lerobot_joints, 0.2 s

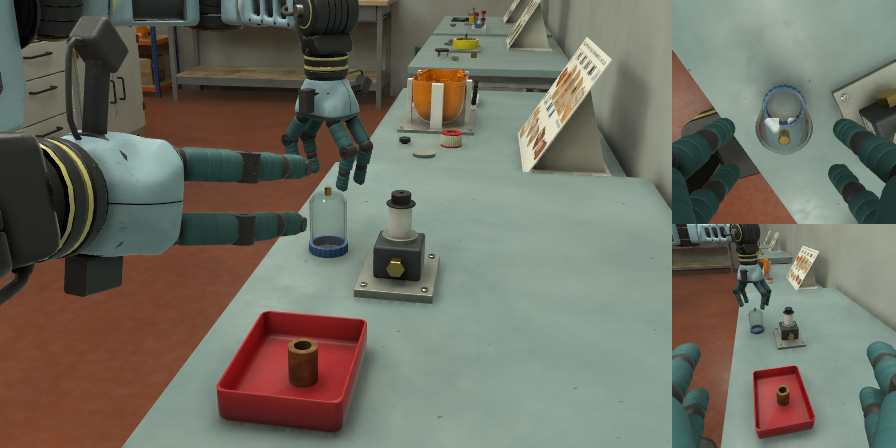R joints 57 35 -28 61 121 -92 18, 572 -167 264, -2 97 -24, 100 2 -1, 112, tips 19 -66 131, 19 66 131, -19 66 131, -19 -66 131. L joints 80 71 -80 108 -93 91 18, 450 332 120, 0 0 -100, 95 -31 0, 67, tips 19 42 131, 19 -42 131, -19 -41 131, -19 42 131. Torso joints 723. Base. Camera 834 -560 410, -36 86 -35, 92 38 0
{"right_j1.pos": 56.8, "right_j2.pos": 34.9, "right_j3.pos": -28.2, "right_j4.pos": 61.2, "right_j5.pos": 120.9, "right_j6.pos": -91.8, "right_j7.pos": 17.8, "right_grip.pos": 100, "right_thumb_x.pos": 18.6, "right_thumb_y.pos": -65.9, "right_thumb_z.pos": 131.2, "right_index_x.pos": 18.6, "right_index_y.pos": 65.7, "right_index_z.pos": 131.2, "right_middle_x.pos": -18.6, "right_middle_y.pos": 65.7, "right_middle_z.pos": 131.2, "right_ring_x.pos": -18.6, "right_ring_y.pos": -65.7, "right_ring_z.pos": 131.2, "left_j1.pos": 79.9, "left_j2.pos": 71.3, "left_j3.pos": -80.1, "left_j4.pos": 107.6, "left_j5.pos": -93.2, "left_j6.pos": 91.1, "left_j7.pos": 17.8, "left_grip.pos": 60, "left_thumb_x.pos": 19.1, "left_thumb_y.pos": 41.6, "left_thumb_z.pos": 130.5, "left_index_x.pos": 18.6, "left_index_y.pos": -41.7, "left_index_z.pos": 131.0, "left_middle_x.pos": -18.6, "left_middle_y.pos": -41.2, "left_middle_z.pos": 130.6, "left_ring_x.pos": -18.6, "left_ring_y.pos": 41.9, "left_ring_z.pos": 130.7, "t1.pos": 723.4, "forward.pos": 0.0, "left.pos": 0.0, "turn_left.pos": 0.0}

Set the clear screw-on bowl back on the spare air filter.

{"right_j1.pos": 56.8, "right_j2.pos": 34.9, "right_j3.pos": -28.2, "right_j4.pos": 61.3, "right_j5.pos": 120.9, "right_j6.pos": -91.8, "right_j7.pos": 17.8, "right_grip.pos": 100, "right_thumb_x.pos": 18.6, "right_thumb_y.pos": -65.8, "right_thumb_z.pos": 131.2, "right_index_x.pos": 18.6, "right_index_y.pos": 65.7, "right_index_z.pos": 131.2, "right_middle_x.pos": -18.6, "right_middle_y.pos": 65.7, "right_middle_z.pos": 131.2, "right_ring_x.pos": -18.6, "right_ring_y.pos": -65.7, "right_ring_z.pos": 131.2, "left_j1.pos": 79.4, "left_j2.pos": 71.6, "left_j3.pos": -80.2, "left_j4.pos": 107.9, "left_j5.pos": -93.4, "left_j6.pos": 90.6, "left_j7.pos": 20.3, "left_grip.pos": 61, "left_thumb_x.pos": 19.1, "left_thumb_y.pos": 41.7, "left_thumb_z.pos": 130.5, "left_index_x.pos": 18.6, "left_index_y.pos": -42.1, "left_index_z.pos": 131.0, "left_middle_x.pos": -18.6, "left_middle_y.pos": -41.5, "left_middle_z.pos": 130.6, "left_ring_x.pos": -18.6, "left_ring_y.pos": 42.2, "left_ring_z.pos": 130.7, "t1.pos": 723.4, "forward.pos": 0.0, "left.pos": 0.0, "turn_left.pos": 0.0}
